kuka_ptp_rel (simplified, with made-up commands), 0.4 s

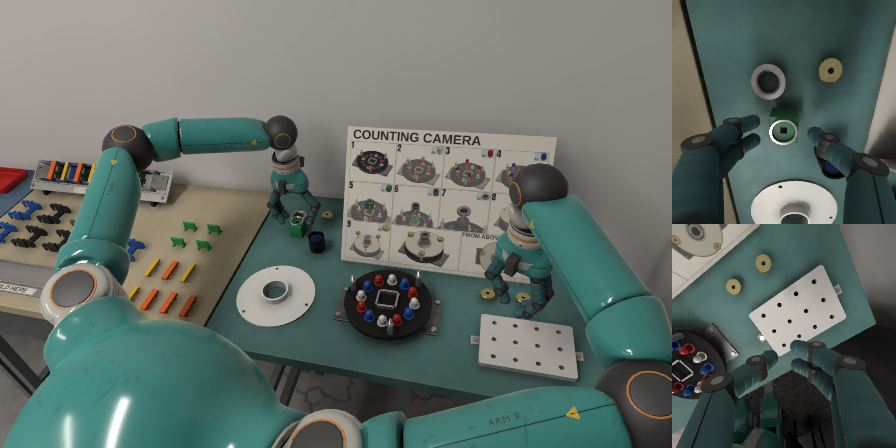R joints 121 85 -75 100 -74 97 -36, 513 -300 136, 0 0 -100, -18 -98 0, 13, tips 0 -15 146, 12 15 146, -12 15 147. L joints 127 68 -97 87 -73 80 -32, 582 239 50, 0 0 -100, 26 -97 0, 52, tips 0 35 146, 12 -34 147, -12 -34 147. Torso joints 359. Base. Camera -59 -406 789, 59 48 -65, 57 -82 -9

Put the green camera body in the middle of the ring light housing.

R: PTP_REL {A1 -0.23, A2 -0.06, A3 -0.11, A4 -0.01, A5 -0.07, A6 -0.21, A7 -0.04}
R: GRIP(13.6)
L: PTP_REL {A1 -1.22, A2 -0.54, A3 -1.32, A4 0.21, A5 -0.52, A6 -2.37, A7 0.00}
L: GRIP(35.5)
L: SET_thumb({thumb_x 0.0, thumb_y -7.8, thumb_z 0.1})
L: SET_index({index_x 0.0, index_y 7.9, index_z 0.1})
L: SET_middle({middle_x 0.0, middle_y 7.6, middle_z 0.1})
SET_torso({t1 1.3})
